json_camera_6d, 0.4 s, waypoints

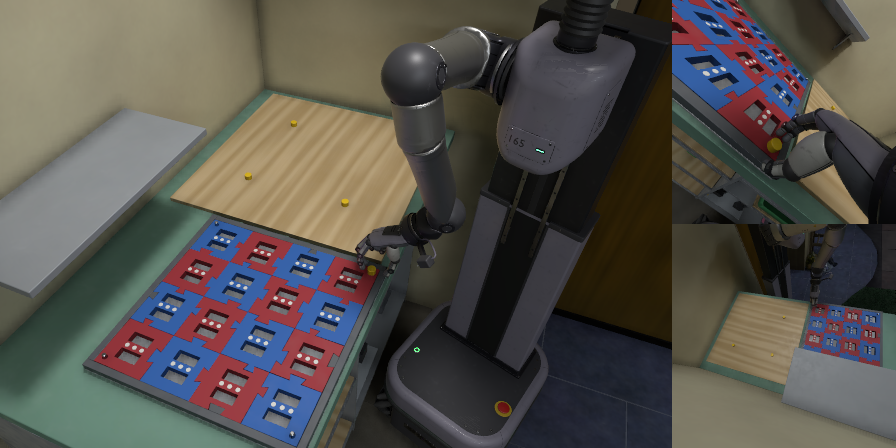R 81 89 1070, -15 76 63, -91 -35 22, 37, tips 13 14 105, 20 65 106, 5 65 105, -8 34 56. Base. Camera 1655, 0 -73 -69
{"arm": {"position": [0.081, 0.089, 1.070], "rotation": [-0.385, 0.542, -0.747, -0.911, -0.351, 0.215], "gripper": 0.037, "thumb": [0.013, 0.014, 0.105], "index": [0.020, 0.065, 0.106], "middle": [0.005, 0.065, 0.105], "ring": [-0.008, 0.034, 0.056]}, "base": [0.000, 0.000, 0.000]}

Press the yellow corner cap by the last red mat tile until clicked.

{"arm": {"position": [0.077, 0.077, 1.061], "rotation": [-0.374, 0.575, -0.728, -0.891, -0.440, 0.111], "gripper": 0.037, "thumb": [0.013, 0.015, 0.105], "index": [0.020, 0.065, 0.106], "middle": [0.006, 0.064, 0.105], "ring": [-0.008, 0.034, 0.056]}, "base": [-0.001, 0.001, 0.001]}
